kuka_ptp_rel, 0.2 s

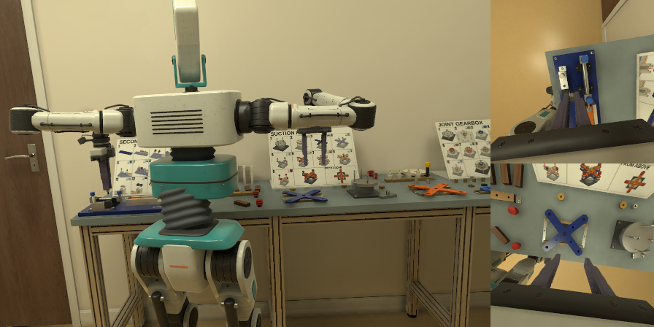R joints 73 80 -62 117 -87 102 -156, 369 -383 169, 0 0 -100, 23 -97 0, 60. L joints 81 126 -87 140 -90 83 -63, 179 450 109, 0 0 -100, 97 23 0, 12. Torso joints 372. Base. Camera -1052 -458 434, 95 24 -18, 24 -97 -5

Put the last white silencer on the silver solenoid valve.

R: PTP_REL {A1 0.05, A2 -0.14, A3 0.01, A4 -0.03, A5 -0.02, A6 0.11, A7 0.10}
L: PTP_REL {A1 -1.03, A2 4.48, A3 -3.88, A4 -0.18, A5 -2.37, A6 -3.64, A7 -4.64}
L: GRIP(0.0)
